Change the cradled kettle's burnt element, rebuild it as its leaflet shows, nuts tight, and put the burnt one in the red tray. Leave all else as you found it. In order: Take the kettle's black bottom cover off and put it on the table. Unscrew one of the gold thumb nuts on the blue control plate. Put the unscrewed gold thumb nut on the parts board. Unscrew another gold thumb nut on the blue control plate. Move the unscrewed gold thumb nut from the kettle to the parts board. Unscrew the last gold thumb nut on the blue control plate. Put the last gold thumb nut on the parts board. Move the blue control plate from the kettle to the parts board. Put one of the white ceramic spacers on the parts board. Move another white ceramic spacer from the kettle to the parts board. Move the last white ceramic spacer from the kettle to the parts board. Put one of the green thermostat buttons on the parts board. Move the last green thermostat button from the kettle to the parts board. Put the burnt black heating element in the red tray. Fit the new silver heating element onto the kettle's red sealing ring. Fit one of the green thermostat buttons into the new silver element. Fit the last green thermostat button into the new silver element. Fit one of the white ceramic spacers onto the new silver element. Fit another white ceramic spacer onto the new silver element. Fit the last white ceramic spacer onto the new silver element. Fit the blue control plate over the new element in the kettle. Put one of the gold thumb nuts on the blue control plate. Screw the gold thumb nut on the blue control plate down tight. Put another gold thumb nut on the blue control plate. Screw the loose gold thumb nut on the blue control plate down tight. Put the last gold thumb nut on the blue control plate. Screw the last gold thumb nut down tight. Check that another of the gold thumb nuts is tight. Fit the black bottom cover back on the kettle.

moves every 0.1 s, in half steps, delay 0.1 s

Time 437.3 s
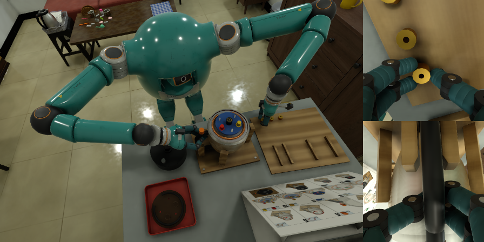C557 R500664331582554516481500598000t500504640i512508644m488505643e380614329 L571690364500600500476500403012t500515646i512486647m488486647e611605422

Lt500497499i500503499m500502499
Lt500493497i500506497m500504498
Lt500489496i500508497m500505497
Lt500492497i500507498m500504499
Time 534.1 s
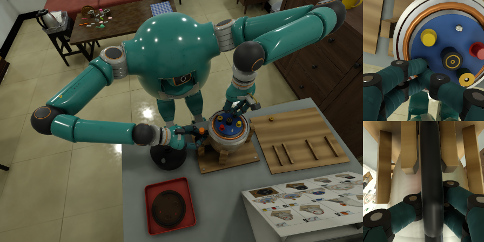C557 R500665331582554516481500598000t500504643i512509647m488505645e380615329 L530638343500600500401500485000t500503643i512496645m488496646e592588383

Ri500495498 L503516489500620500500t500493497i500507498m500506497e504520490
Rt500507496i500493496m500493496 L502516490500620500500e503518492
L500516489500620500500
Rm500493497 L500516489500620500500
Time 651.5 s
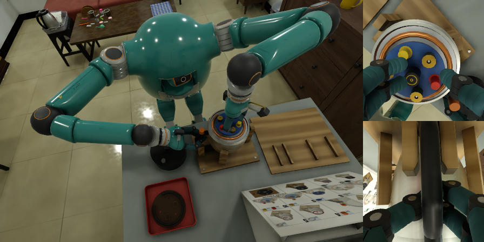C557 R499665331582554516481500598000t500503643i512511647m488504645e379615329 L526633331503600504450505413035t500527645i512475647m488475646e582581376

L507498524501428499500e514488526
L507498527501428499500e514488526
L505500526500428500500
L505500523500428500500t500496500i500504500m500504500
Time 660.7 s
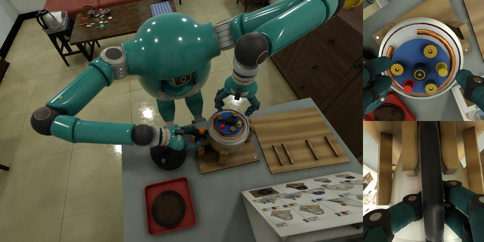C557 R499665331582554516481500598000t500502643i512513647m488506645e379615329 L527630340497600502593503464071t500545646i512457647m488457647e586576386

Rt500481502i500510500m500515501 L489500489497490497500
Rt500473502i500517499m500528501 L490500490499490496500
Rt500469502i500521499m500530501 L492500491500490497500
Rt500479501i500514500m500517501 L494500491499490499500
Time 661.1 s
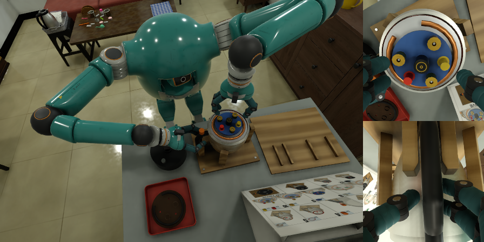C557 R499665331582554516481500598025t500483645i512525647m488523646e379615329 L525630338499600501596501471072t500545646i512456647m488456647e584575384

Ri500505500m500505501 L496500493499490499500
Rt500495500m500499500
hold
Ri500499500
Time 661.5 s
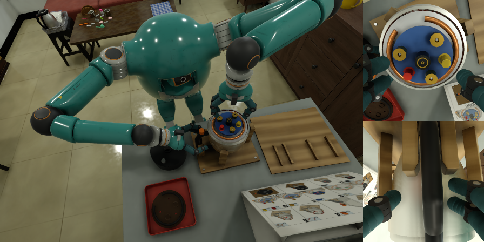C557 R499665331582554516481500598050t500466645i512534647m488533646e379615329 L524630337500600500597500476072t500545646i512456647m488456647e583574383

hold
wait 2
R492494497e496492504
R482488496
R468480495
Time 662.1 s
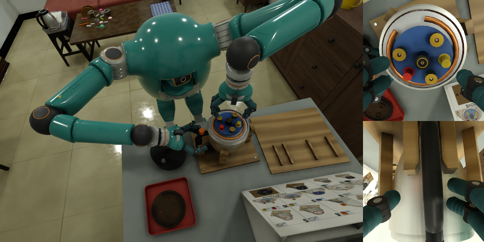C557 R498664330582554516481500598050t500466645i512534647m488533646e378614330 L524630337500600500597500476072t500545646i512456647m488456647e583574383

R452470494500504500500
R422450487500520500500
R394432481500538500500e401440597
R384428476500544500500e401440616
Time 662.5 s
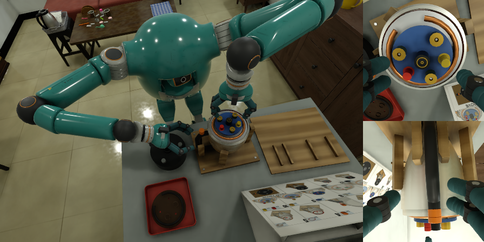C557 R485656328584555507492500600050t500466645i512534647m488533646e367611338 L524630336500600500597500476072t500545646i512456647m488456647e583574383

R386432475501544499500e414458624
R391438472500542500500
R397440469500542500500
R403446469500540500500
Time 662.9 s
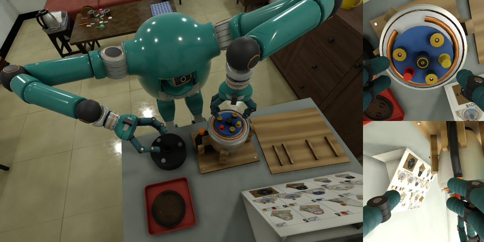C557 R460641321581554479525500597050t500466645i512534647m488533646e348601364 L524630337500600500597500476072t500545646i512456647m488456647e583574383

R406450469500536500500 L494500500
R411452469500534500500 L475500500500500497500e485504479
R415454468500534500500 L448500498500500494500e465500461
R420458467500534500500 L417500495499500493500
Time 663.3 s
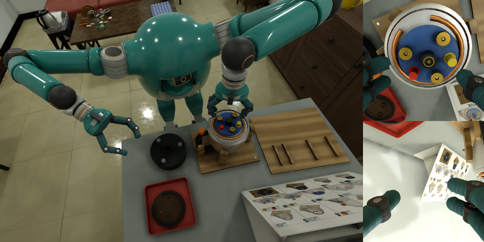C557 R440630314572554457551500586050t500466645i512534647m488533646e341600385 L520630337501600500597499476072t500545646i512456647m488456647e581574381

R423462467500532500500 L391500495497500494500
R428466470501528499500e495506532 L381500496497498494500
R434468472500526500500 L380500495499498496500
R438470474500526500500 L378500496499500496500
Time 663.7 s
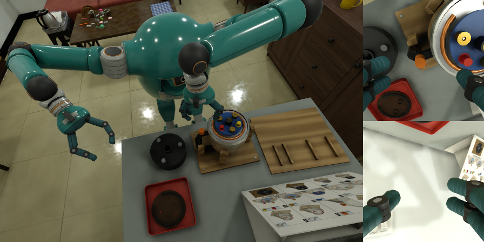C557 R422621306560554441570500571050t500466645i512534647m488533646e339601396 L494630335507600499597493477072t500545646i512456647m488456647e558570367

R445474475500524500500 L377500497499500496500
R468484484500514500500 L378500496497500494500
R490496496 L380504495497500494500
L388526495497500497500
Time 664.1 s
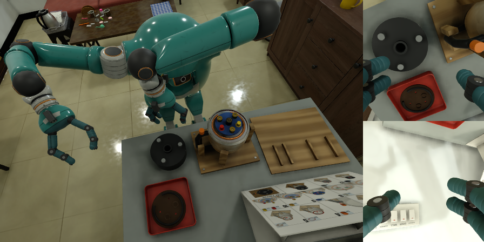C557 R414617302553554435578500563050t500466645i512534647m488533646e339600398 L470630334511599498597489477072t500545646i512456647m488456647e538569362

R500500500 L401554496497500497500
L434586498497500494500
L463608500
L486612500499500499500e476540481
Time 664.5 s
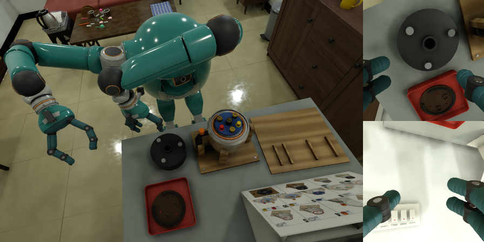C557 R414617302553554435578500563050t500466645i512534647m488533646e339600398 L451647334515599497596485477072t500545646i512456647m488456647e513578358

L497602500
L500578500
L501554501
L500528500
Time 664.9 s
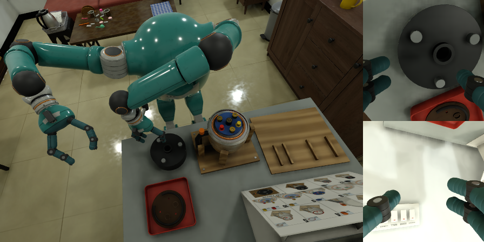C557 R414617302553554435578500563050t500466645i512534647m488533646e339600398 L451665333515599497596484477072t500545646i512456647m488456647e511585354

hold
hold
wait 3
L503500500
hold
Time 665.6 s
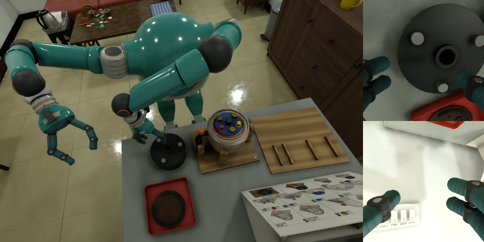C557 R414617302553554435578500563050t500466645i512534647m488533646e339600398 L451666333515599497596484477072t500545646i512456647m488456647e511585354

hold
hold
L499522501
L499548501
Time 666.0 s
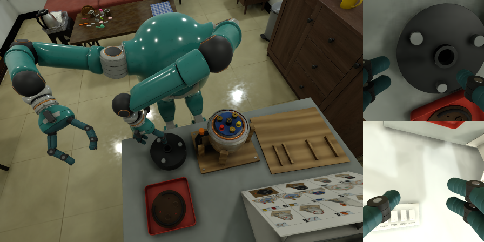C557 R414617302553554435578500563050t500466645i512534647m488533646e339600398 L451668333515599496596484477072t500545646i512456647m488456647e511586354

L499560501
L500558500500502500500
L501548501
L500534500
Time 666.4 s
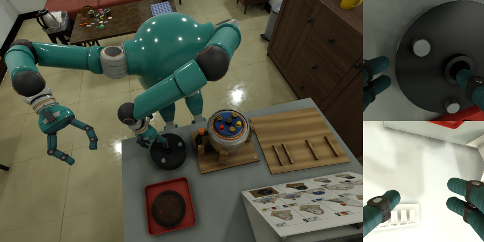C557 R414617302553554435578500563050t500466645i512534647m488533646e339600398 L451680334515599497596484476072t500545646i512456647m488456647e509592352

L500516500
L500506500
hold
hold
Lt500496500i500504500m500504500
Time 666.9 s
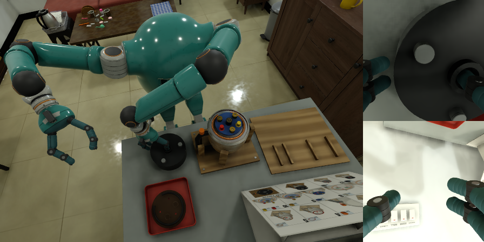C557 R414617302553554435578500563050t500466645i512534647m488533646e339600398 L451682334515599496596484476072t500545646i512456647m488456647e509594351

Lt500488500i500512500m500512500
Lt500488500i500512500m500512500
Lt500492500i500512500m500512500
Lt500495499i500503499m500503499
Lt500484496i500510498m500510498
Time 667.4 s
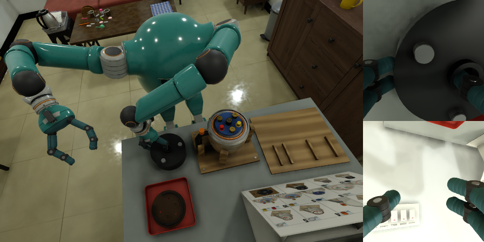C557 R414617302553554435578500563050t500466645i512534647m488533646e339600398 L451682334515599496596484476058t500539646i512464647m488464647e509593351

Lt500473493i500518496m500517496
Lt500472492i500521496m500521496
L500498500t500471492i500523495m500523495
L500494500
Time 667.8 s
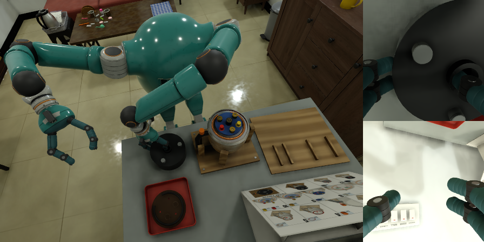C557 R414617302553554435578500563050t500466645i512534647m488533646e339600398 L451682333515599496596484476056t500536645i512463647m488463647e509593351

L500488500t500472492
L500484500
L500480500
L500472500
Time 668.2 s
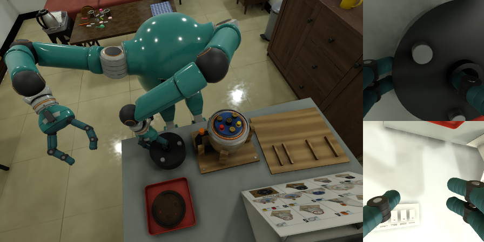C557 R414617302553554435578500563050t500466645i512534647m488533646e339600398 L451680333515599496596485476056t500536645i512463647m488463647e509592352

L500468500
L500478500
hold
hold
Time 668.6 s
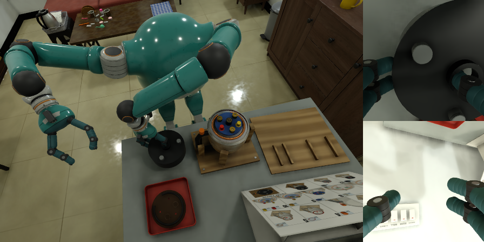C557 R414617302553554435578500563050t500466645i512534647m488533646e339600398 L451675334515599496596485476056t500536645i512463647m488463647e510589353

hold
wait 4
L500474500
L500444500
L500412500
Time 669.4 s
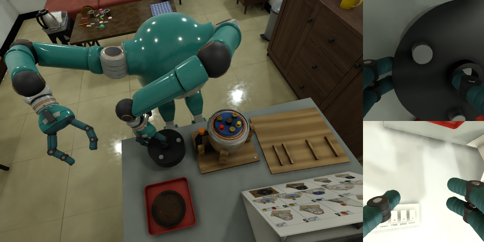C557 R414617302553554435578500563050t500466645i512534647m488533646e339600398 L451671333515599496596484476056t500536645i512463647m488463647e510589353

L500392500
L500380500499498499500
L501378499499494499500
L508378500501488499500
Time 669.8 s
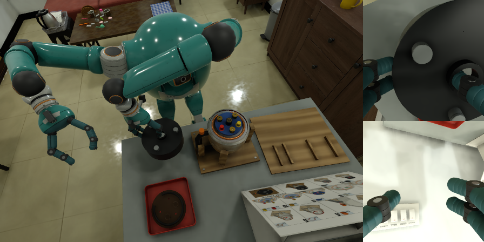C557 R414617302553554435578500563050t500466645i512534647m488533646e339600398 L451644334515599496596484478056t500536645i512463647m488463647e513576359

L524382499501484499500
L555408499500482500500
L586438499500480500500
L610468501501480499500
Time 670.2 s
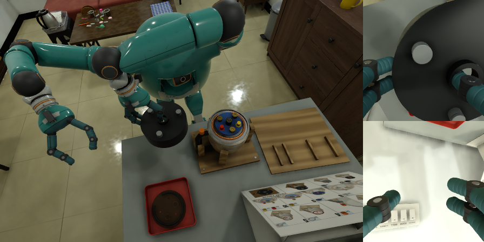C557 R414617302553554435578500563050t500466645i512534647m488533646e339600398 L463624334515599499598485491056t500536645i512463647m488463647e523567364

L620488500500480497500
L623500500500480497500
L623502500501480499500
L623500500500480500500
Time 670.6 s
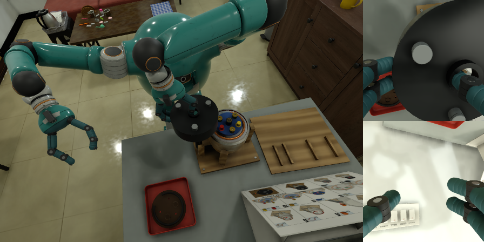C557 R414617302553554435578500563050t500466645i512534647m488533646e339600399 L489623334516599501599484506056t500536645i512463647m488463647e547565368

L619504501500482500500e596504535
L600522502501484499500e576510529
L575540502501486499500
L540548500
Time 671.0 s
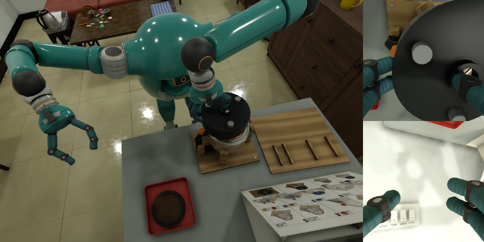C557 R414617302553554435578500563050t500466645i512534647m488533646e339600398 L511627335515599503597485518056t500536645i512463647m488463647e565567374

L511546500
L500536500
L497526500
L500518500
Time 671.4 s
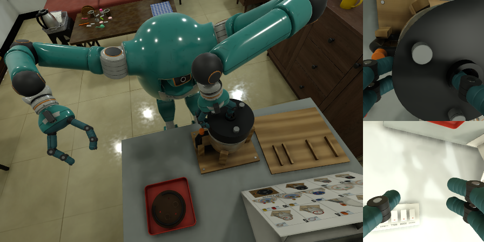C557 R414617302553554435578500563050t500466645i512534647m488533646e339600398 L513636334515599503597484519056t500536645i512463647m488463647e567570372

L500514500
L500510500
L500508500
L500506500
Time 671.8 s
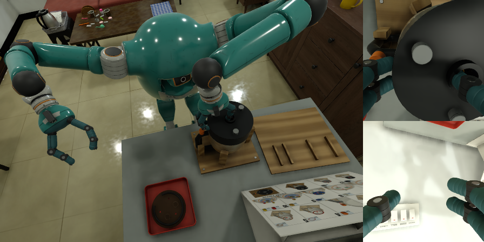C557 R414617302553554435578500563050t500466645i512534647m488533646e339600398 L513638334515599503597484519056t500536645i512463647m488463647e567571372

L500506500
hold
L500504500
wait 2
Lt500486497i500512498m500512498
Lt500501500i500501500m500501500
Lt500502500i500499500m500499500
Lt500502500i500497500m500497500
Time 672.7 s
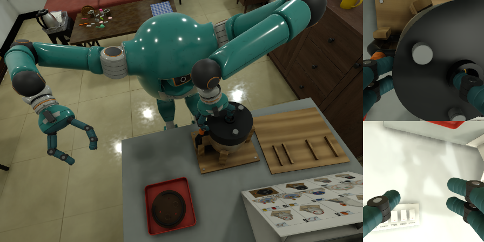C557 R414617302553554435578500563050t500466645i512534647m488533646e339600398 L513639334516599503597484519058t500538645i512463647m488463647e567571371

Lt500503500i500496500m500496500
Lt500506500i500494500m500494500
Lt500506500
Lt500506501i500498500m500498500
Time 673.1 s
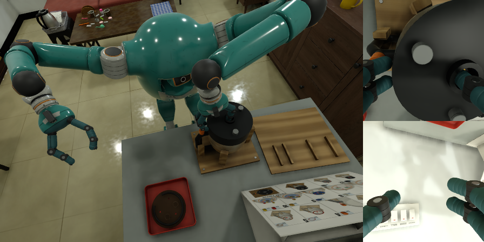C557 R414617302553554435578500563050t500466645i512534647m488533646e339600398 L513639335516599503597484519067t500542645i512458647m488458647e567571371

L500502500
hold
L500496500
L500488500
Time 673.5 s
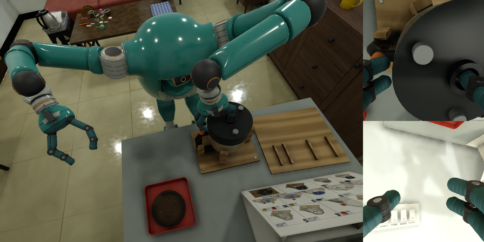C557 R414617302553554435578500563050t500466645i512534647m488533646e339600398 L513639335516599503597484519073t500547646i512457647m488457647e567571371

L500478500t500499500
L500470500t500498500
L500472500t500492500i500508500m500508500
L503480500499500504500t500489500i500512500m500512500
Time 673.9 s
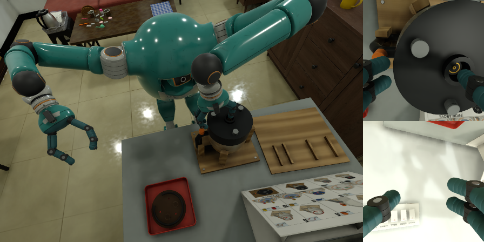C557 R414617302553554435578500563050t500466645i512534647m488533646e339600398 L513634335515599503597484519072t500546646i512457647m488457647e567570373

L506484500499498507500t500489500i500512500m500512500
L513482502499500507500t500488500i500512500m500512500
L518484504499500507500t500488500i500512500m500512500
L524490504499500507500t500487500i500512500m500512500
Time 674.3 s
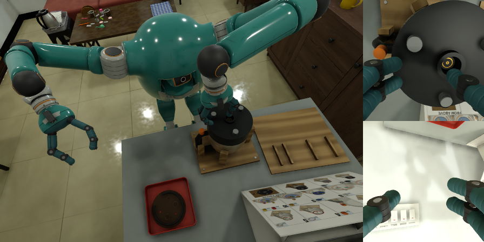C557 R414617302553554435578500563050t500466645i512534647m488533646e339600398 L515630335510599502598490520040t500530646i512473647m488473647e571570376

L527496505499500507500t500487500i500512500m500512500
L528498506500500506500t500496498i500503499m500503499
L527500505500500506500t500488495i500509497m500510497
L521500504499500507500t500497499i500502499m500502499
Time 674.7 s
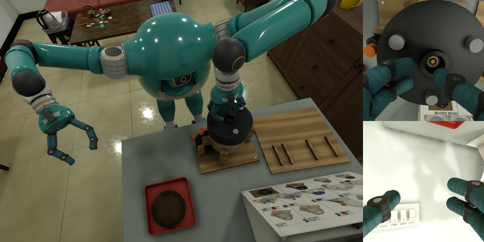C557 R414617302553554435578500563050t500466645i512534647m488533646e339600398 L520629336506600501598494520021t500520645i512482646m488482646e576571379

L518500504499500507500t500489497i500508498m500509498
L514500503499500507500t500484494i500513496m500513496
L510500502500500506500t500502502i500500501m500500501
Lt500501502i500500501m500500501
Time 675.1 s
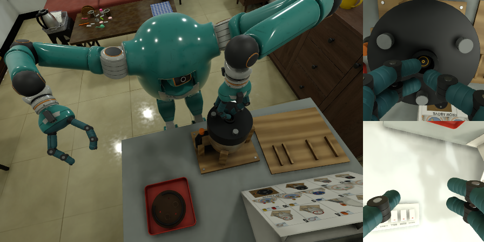C557 R414617302553554435578500563050t500466645i512534647m488533646e339600398 L524629337500600500598500520000t500505640i512492643m488493643e582573383

Lt500510505i500493503m500493503
Li500496502
hold
L500504500t500504501i500497501m500496501
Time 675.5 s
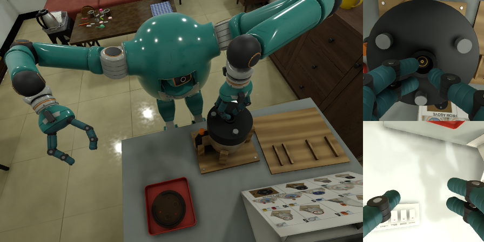C557 R414617302553554435578500563050t500466645i512534647m488533646e339600398 L524629337500600500598500520011t500515645i512486646m488487646e583574383

L501506499
L501510499t500502500
L500512500m500499500e500496503
L501512501
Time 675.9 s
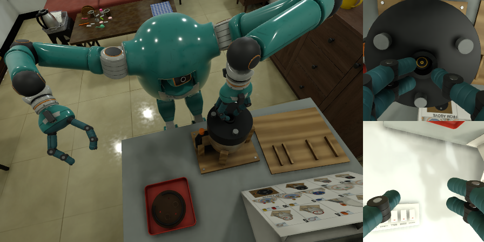C557 R414617302553554435578500563050t500466645i512534647m488533646e339600398 L524631337500600500598500520016t500517646i512484647m488484647e583574383

L500510500
L500508500
L500504500
hold
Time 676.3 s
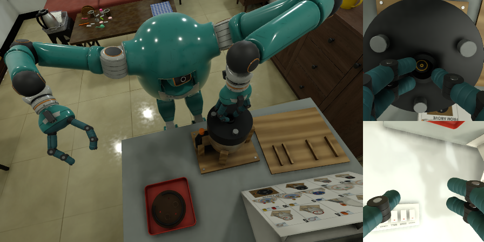C557 R414617302553554435578500563050t500466645i512534647m488533646e339600398 L524632337500600500598500519016t500517645i512484647m488484647e583574383

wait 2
L500504500
L500508500
L500510500
L500514500
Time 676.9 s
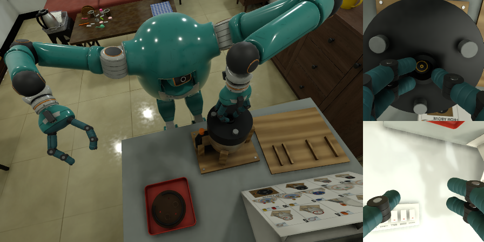C557 R414617302553554435578500563050t500466645i512534647m488533646e339600398 L524633337500600500598500519016t500517645i512485646m488484646e583574383

L501516501
L503516500i500498501
L503516500
Li500497502m500498502
Lt500499500m500497502
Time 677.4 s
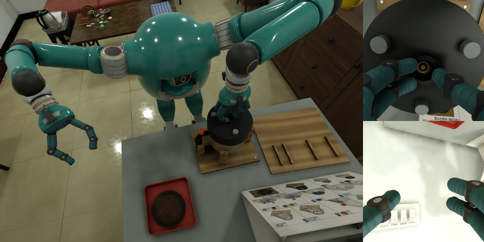C557 R414617302553554435578500563050t500466645i512534647m488533646e339600398 L524634337499600499598501519015t500518646i512486646m488485646e583574383

Li500496502
hold
Lm500496502
Li500495503m500496503
L503506500
L503494500
L501480499i500495502m500496502
L500468500i500498500m500498501
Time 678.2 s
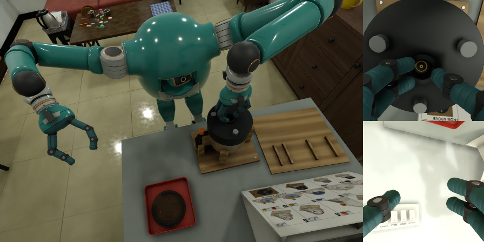C557 R414618302553554435578500563050t500466645i512534647m488533646e339600398 L525633337500600500598500520018t500517646i512482648m488482648e583574383

L499474501i500502499m500501499
Li500503498m500502498
hold
Lm500501499
L500496500500502500500t500504500i500497500m500497500
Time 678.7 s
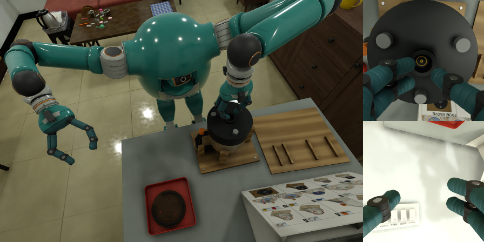C557 R414617302553554435578500563050t500466645i512534647m488533646e339600398 L524628337500600500598500519016t500517646i512484647m488484647e582573384

L501470501500510500500t500513500i500488500m500488500
L507442507500520500500t500520500i500480500m500480500
L525430529500532500500t500525500i500474500m500474500
L543434553500538500500t500526500i500473500m500473500e536508540
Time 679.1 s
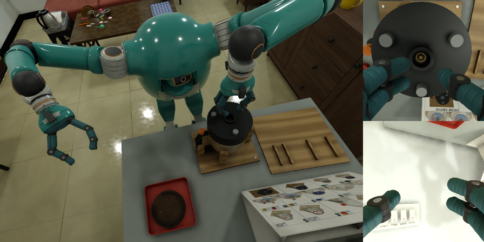C557 R414617302553554435578500563050t500466645i512534647m488533646e339600398 L526620338500600500600500509044t500532646i512470647m488470647e584571387

L560456570500538500500e553524554
L567480577500538500500
L564496574501540499500e556540560
L556498566501540499500e546538553
